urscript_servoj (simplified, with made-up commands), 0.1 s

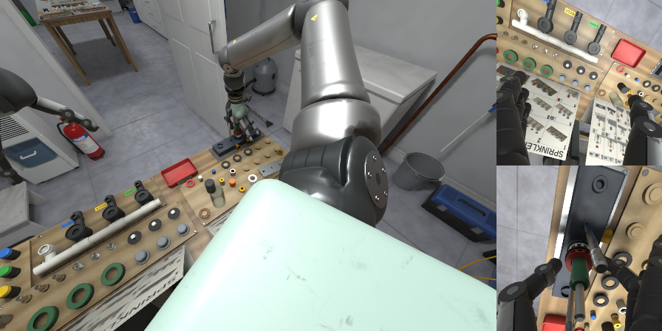R joints -44 121 11 87 -54 23 -70, 479 -574 78, 0 0 -100, -100 0 0, 45, tips 0 -32 145, 23 94 137, 0 31 147, -23 88 141. L joints 133 -14 -121 57 -83 57 -118, 557 -67 363, 0 0 -100, 0 -100 0, 126, tips 0 76 145, 23 -74 147, 0 -74 147, -23 -74 147. Torso joints 729. Camera 96 -67 621, 33 -52 -79, -84 -54 0
right: servoj([-0.7751, 2.1082, 0.1995, 1.5205, -0.9338, 0.3997, -1.2172])
right: rq_move(163)
right: set_thumb([0.000, -0.032, 0.145])
right: set_index([0.023, 0.094, 0.137])
right: set_middle([0.000, 0.031, 0.147])
right: set_ring([-0.023, 0.088, 0.141])
left: servoj([2.3289, -0.2395, -2.1174, 0.9912, -1.4466, 0.9997, -2.0649])
left: rq_move(0)
left: set_thumb([0.000, 0.076, 0.145])
left: set_index([0.023, -0.074, 0.147])
left: set_middle([0.000, -0.074, 0.147])
left: set_ring([-0.023, -0.074, 0.147])
set_torso([0.729])

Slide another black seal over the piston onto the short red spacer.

right: rq_move(156)
right: set_thumb([0.000, -0.034, 0.145])
right: set_index([0.023, 0.098, 0.133])
right: set_middle([0.000, 0.032, 0.146])
right: set_ring([-0.023, 0.100, 0.132])
